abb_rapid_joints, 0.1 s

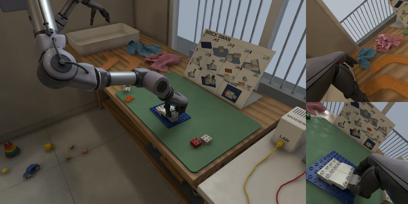R joints -20 44 92 39 -35 8, 380 -526 56, 0 1 -100, 100 -6 0, 26, tips 15 25 124, 22 66 125, 5 66 125, -12 42 56, -28 39 51. L joints -1 3 135 3 -97 3, 414 279 262, 0 0 -100, -100 0 0, 96, tips 15 12 123, 26 -105 124, 5 -106 125, -16 -106 122, -40 -102 103. Torso joints 545. Base. Camera -88 -1041 631, 46 66 -60, 82 -57 -1
T_ROB_R: MoveAbsJ [-19.7,43.9,92.2,39.4,-35.2,7.5], vmax, fine, tool0;
T_ROB_R: g_MoveTo 25.6;
T_ROB_R: Set_thumb [14.7,25.4,124.2];
T_ROB_R: Set_index [22.1,65.8,125.4];
T_ROB_R: Set_middle [5.0,66.0,124.9];
T_ROB_R: Set_ring [-11.7,41.9,56.2];
T_ROB_R: Set_little [-27.6,39.3,51.3];
T_ROB_L: MoveAbsJ [-0.9,3.4,134.9,2.6,-96.9,2.6], vmax, fine, tool0;
T_ROB_L: g_MoveTo 96.0;
T_ROB_L: Set_thumb [15.0,12.0,123.1];
T_ROB_L: Set_index [25.9,-105.5,124.4];
T_ROB_L: Set_middle [5.0,-106.3,125.3];
T_ROB_L: Set_ring [-16.1,-106.3,121.7];
T_ROB_L: Set_little [-39.7,-102.1,103.2];
Set_torso [544.8];
Set_base [0.0,0.0,0.0];

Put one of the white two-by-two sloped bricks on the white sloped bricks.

T_ROB_R: MoveAbsJ [-19.4,43.3,91.7,39.0,-35.1,7.0], vmax, fine, tool0;
T_ROB_R: g_MoveTo 10.7;
T_ROB_R: Set_thumb [18.5,54.4,114.2];
T_ROB_R: Set_index [21.2,50.0,120.4];
T_ROB_R: Set_middle [5.0,52.2,119.2];
T_ROB_R: Set_ring [-11.5,41.1,56.7];
T_ROB_R: Set_little [-27.3,39.4,51.2];
T_ROB_L: MoveAbsJ [-0.9,3.5,134.9,2.7,-96.9,2.6], vmax, fine, tool0;
T_ROB_L: Set_index [25.9,-105.4,124.4];
T_ROB_L: Set_middle [5.0,-106.2,125.3];
T_ROB_L: Set_little [-39.7,-102.0,103.2];
Set_base [0.0,-0.1,0.0];
